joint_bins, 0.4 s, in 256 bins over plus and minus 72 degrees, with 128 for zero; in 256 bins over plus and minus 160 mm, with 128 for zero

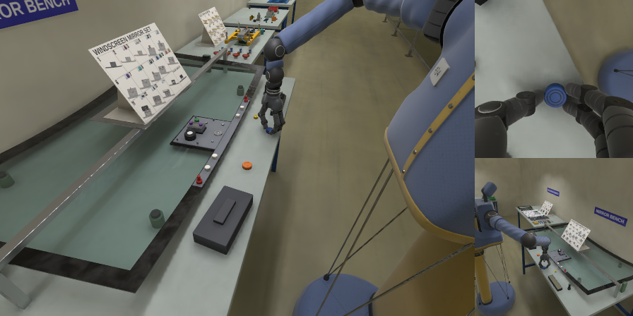R joints 94 77 -122 117 -64 -12 -17, 522 -534 25, 0 0 -100, -81 59 0, 29, tips 0 -26 177, 15 26 178, -15 25 178. Torso joints 821. Base. Camera 444 540 701, 17 -76 -63, -98 -22 0

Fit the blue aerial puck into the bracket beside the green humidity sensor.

128 128 128 128 128 128 128 20 128 132 126 128 126 127 128 125 127 128 128 128 128
